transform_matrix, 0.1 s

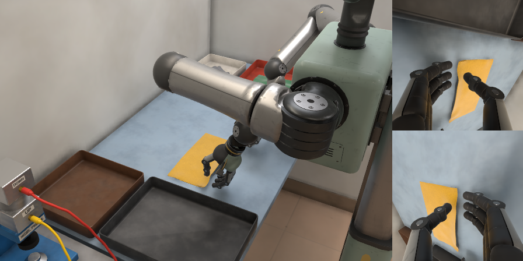R 382 -252 56, 44 2 -90, -90 -7 -44, 22, tips 0 -21 145, 23 19 146, 0 19 146, -23 19 147. L 381 0 56, 43 1 -90, 90 7 43, 22, tips 0 21 145, 23 -19 147, 0 -19 146, -23 -19 147. Base. Camera -62 920 933, 40 -72 -56, -88 -48 0
right matrix: 0.071 -0.897 0.436 0.382 -0.997 -0.067 0.024 -0.252 0.008 -0.437 -0.899 0.056; gripper: 0.022; thumb: 0.000 -0.021 0.145; index: 0.023 0.019 0.146; middle: 0.000 0.019 0.146; ring: -0.023 0.019 0.147
left matrix: -0.064 0.900 0.430 0.381 0.998 0.069 0.006 0.000 -0.024 0.430 -0.903 0.056; gripper: 0.022; thumb: 0.000 0.021 0.145; index: 0.023 -0.019 0.147; middle: 0.000 -0.019 0.146; ring: -0.023 -0.019 0.147
base: 0.000 0.000 0.000

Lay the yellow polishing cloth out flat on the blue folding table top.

right matrix: 0.126 -0.921 0.367 0.385 -0.992 -0.129 0.018 -0.255 0.030 -0.367 -0.930 0.072; middle: 0.000 0.020 0.146
left matrix: -0.125 0.923 0.365 0.382 0.992 0.129 0.013 -0.001 -0.036 0.363 -0.931 0.071; gripper: 0.023; index: 0.023 -0.019 0.146; middle: 0.000 -0.020 0.147
